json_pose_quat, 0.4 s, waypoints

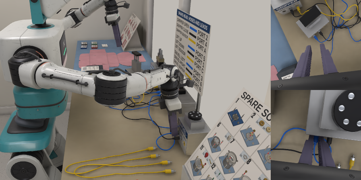R 565 -216 888, 15 0 -99, -1 -100 0, 12. L 405 349 1100, 18 -5 -98, -24 -97 0, 23. Base. Camera 270 -1067 1497, 14 89 -43, 99 -15 1
{"right": {"position": [0.565, -0.216, 0.888], "rotation": [0.002, 0.997, -0.007, 0.078], "gripper": 0.012}, "left": {"position": [0.405, 0.349, 1.100], "rotation": [0.013, 0.988, -0.122, 0.095], "gripper": 0.023}, "base": [0.000, 0.000, 0.000]}

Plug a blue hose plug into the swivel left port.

{"right": {"position": [0.564, -0.216, 0.888], "gripper": 0.023}}
